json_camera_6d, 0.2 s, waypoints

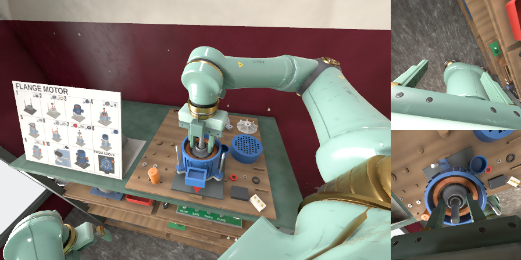R 18 45 414, 0 74 67, 93 24 -27, 43. L -333 375 438, 0 74 68, 83 -38 41, 110. Base. Head -34 43. Camera 1323, 0 -74 -68
{"right": {"position": [0.018, 0.045, 0.414], "rotation": [0.363, -0.628, 0.688, 0.932, 0.244, -0.269], "gripper": 0.043}, "left": {"position": [-0.333, 0.375, 0.438], "rotation": [-0.559, -0.560, 0.612, 0.829, -0.378, 0.412], "gripper": 0.110}, "base": [0.000, 0.000, 0.000], "head": [-0.593, 0.742]}

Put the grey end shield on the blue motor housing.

{"right": {"position": [0.019, 0.033, 0.404], "rotation": [0.364, -0.628, 0.688, 0.931, 0.245, -0.269], "gripper": 0.043}, "left": {"position": [-0.333, 0.375, 0.438], "rotation": [-0.559, -0.560, 0.611, 0.829, -0.378, 0.412], "gripper": 0.110}, "base": [0.000, 0.000, 0.000], "head": [-0.593, 0.742]}
